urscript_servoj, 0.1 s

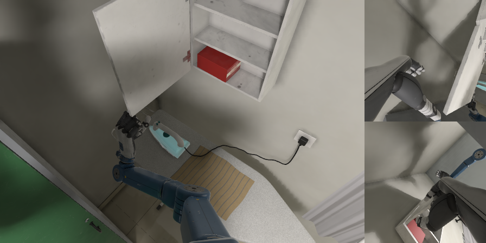R joints 36 2 -76 48 -97 -104 85, 797 -67 1275, 67 -71 23, 11 40 91, 37, tips 21 26 177, 21 107 178, 9 61 105, -14 57 94, -31 55 85. L joints 121 -1 -85 48 76 -107 49, 821 -39 1883, -14 21 -97, -97 -20 10, 136, tips 21 15 175, 30 -148 177, 6 -149 178, -18 -150 173, -40 -147 146. Torso joints 815. Camera 112 -215 2165, 57 -2 -82, -10 -99 -4
servoj([0.6215, 0.0345, -1.3242, 0.8448, -1.6873, -1.8109, 1.4859]) # right
rq_move(186) # right
set_thumb([0.021, 0.026, 0.177]) # right
set_index([0.021, 0.107, 0.178]) # right
set_middle([0.009, 0.061, 0.105]) # right
set_ring([-0.014, 0.057, 0.094]) # right
set_little([-0.031, 0.055, 0.085]) # right
servoj([2.1153, -0.0215, -1.4766, 0.8402, 1.3246, -1.8706, 0.8602]) # left
rq_move(0) # left
set_thumb([0.021, 0.015, 0.175]) # left
set_index([0.030, -0.148, 0.177]) # left
set_middle([0.006, -0.149, 0.178]) # left
set_ring([-0.018, -0.150, 0.173]) # left
set_little([-0.040, -0.147, 0.146]) # left
set_torso([0.815])

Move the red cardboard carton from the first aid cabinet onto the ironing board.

servoj([0.5851, 0.1484, -1.2887, 0.9723, -1.6471, -1.7938, 1.5731]) # right
set_index([0.022, 0.107, 0.178]) # right
set_middle([0.009, 0.062, 0.105]) # right
set_little([-0.030, 0.055, 0.085]) # right
